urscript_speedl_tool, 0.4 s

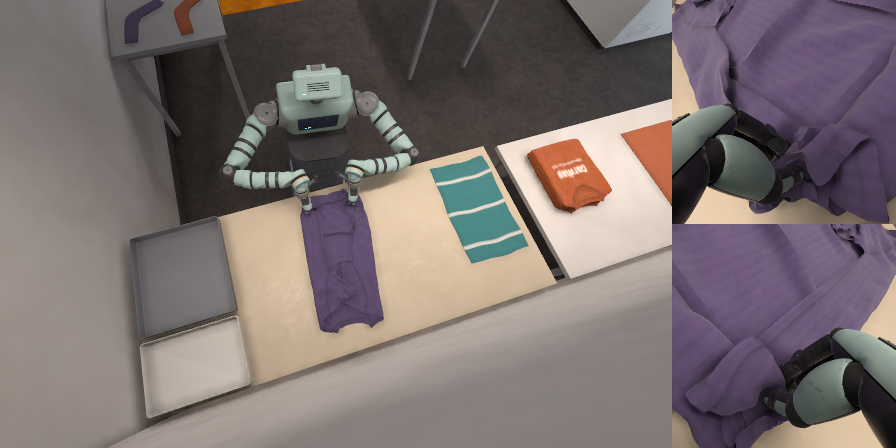R -99 1400 598, -8 96 27, 29 29 -91, 0, tips 15 37 103, 18 50 106, 2 48 105. L 106 1399 643, -2 96 28, -9 -28 96, 0, tips 16 -37 102, 19 -51 106, 4 -48 105. Base. Camera 1430, 2 94 34, 100 -3 0

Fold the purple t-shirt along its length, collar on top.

speedl(in_tool([0.004, -0.028, 0.016, -0.27, 0.00, 0.00]), a=5) # right
rq_move(254) # right
set_thumb([0.000, 0.000, 0.000]) # right
set_index([0.000, 0.000, 0.000]) # right
set_middle([0.000, 0.000, 0.000]) # right
speedl(in_tool([0.002, 0.033, 0.016, 0.26, 0.00, 0.00]), a=5) # left
rq_move(255) # left
set_thumb([0.000, 0.000, 0.000]) # left
set_index([0.000, 0.000, 0.000]) # left
set_middle([0.000, 0.000, 0.000]) # left
set_base([0.000, 0.000, 0.000])
